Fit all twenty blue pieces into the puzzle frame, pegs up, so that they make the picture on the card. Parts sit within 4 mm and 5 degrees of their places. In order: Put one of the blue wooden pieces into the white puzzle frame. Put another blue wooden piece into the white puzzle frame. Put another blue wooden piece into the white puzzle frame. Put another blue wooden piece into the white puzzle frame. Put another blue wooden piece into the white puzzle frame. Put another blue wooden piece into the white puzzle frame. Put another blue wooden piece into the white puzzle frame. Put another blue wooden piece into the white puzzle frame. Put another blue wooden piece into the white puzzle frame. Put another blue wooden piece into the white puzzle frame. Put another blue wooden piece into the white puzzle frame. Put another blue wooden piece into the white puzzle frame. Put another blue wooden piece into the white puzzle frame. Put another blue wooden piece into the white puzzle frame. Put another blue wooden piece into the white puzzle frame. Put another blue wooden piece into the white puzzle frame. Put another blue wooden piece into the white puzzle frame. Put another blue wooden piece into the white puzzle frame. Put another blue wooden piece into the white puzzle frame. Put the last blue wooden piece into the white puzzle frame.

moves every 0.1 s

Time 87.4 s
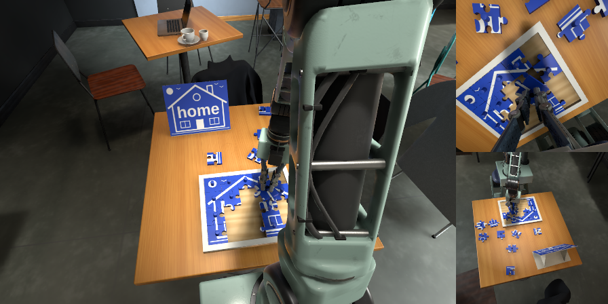C550 R530646338495599487595501469011e518508295

R539501478499517499500
R528503484500512499500
R518506489500508499500
R509510494e498504509
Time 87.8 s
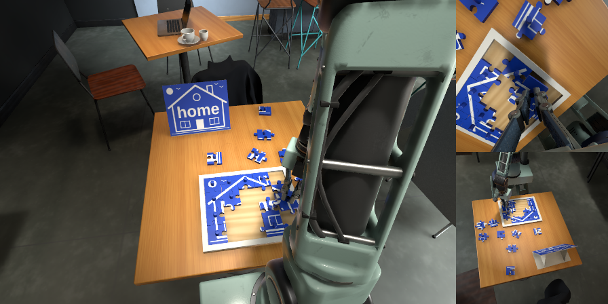C550 R543647330492599488587501451011e523507294

R503512499
R500511500
R499508500
R499504500
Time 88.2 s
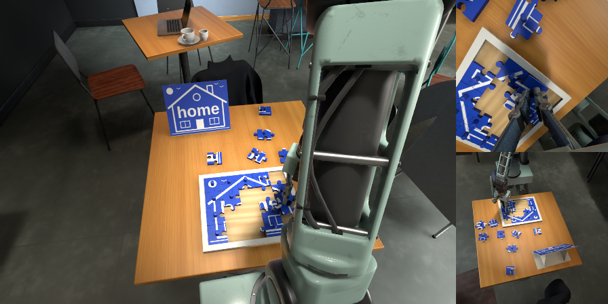C550 R544652330493599488587500450011e522509298

hold
hold
R500500500500502500500
R500500500500504500500
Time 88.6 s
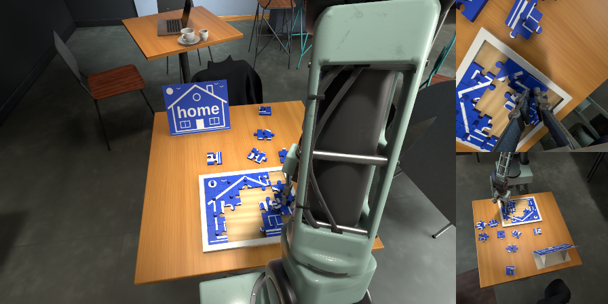C550 R544652330493599488586500448011e522509298

R500501500500503500500
R500502500
R500506500500501500500
R500508500500502500500
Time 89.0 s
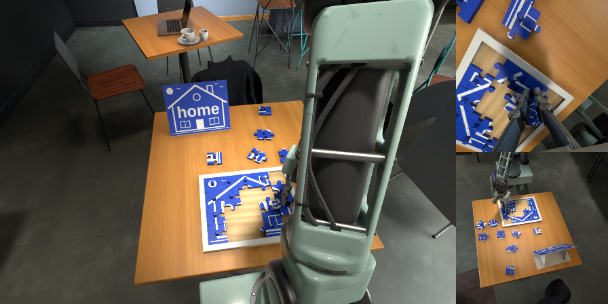C550 R544654330492599488584500446011e522510300

R501507500
R500505500500500500520
R500504500
R500504500
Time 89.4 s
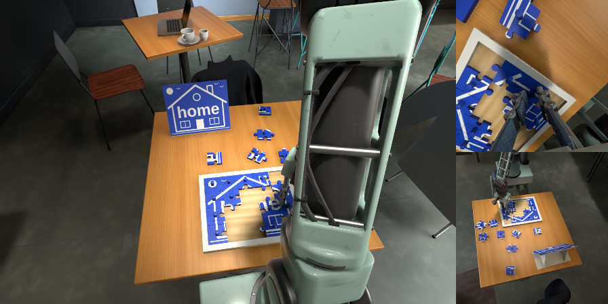C550 R544656330492599488584500446029e523511302

hold
R500501500
hold
hold
R500492500
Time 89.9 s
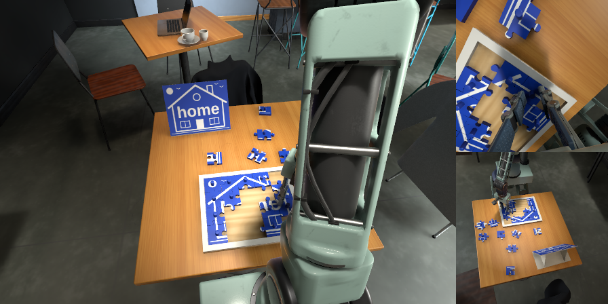C550 R544656330492599488584500446031e523511303

R501484501500500500509
R504478505
R508476511501501500500
R515483521
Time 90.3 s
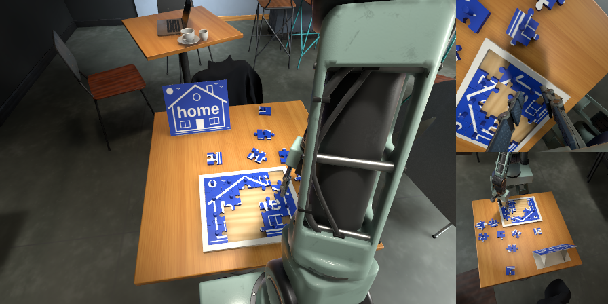C550 R546647333492599490584501445040e523508296

R522492531502501499500
R530498542502502498500
R535500548503502498500
R539502553503502498500
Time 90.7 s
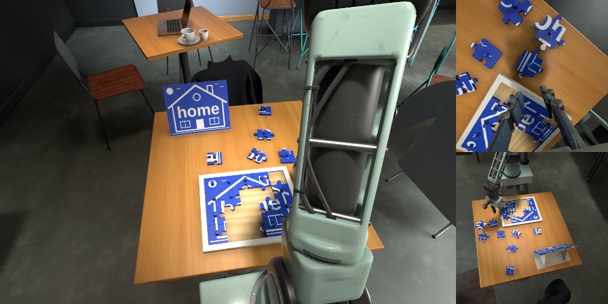C550 R560646351494600493582501443040e525513306

R540502555504503498500
R539502553504503497500
R539500551504502497500
R535499547504502498500
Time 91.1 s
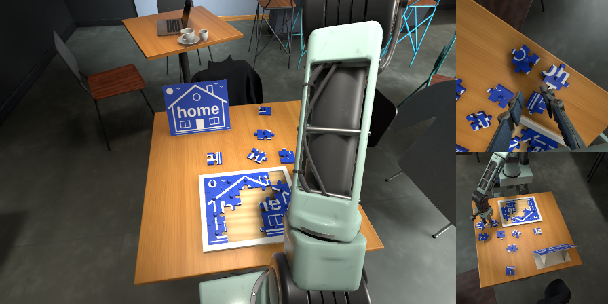C550 R578646373497600497580500440040e532524320

R531499542504502498500
R522503530
R514506519502501499500
R507505509
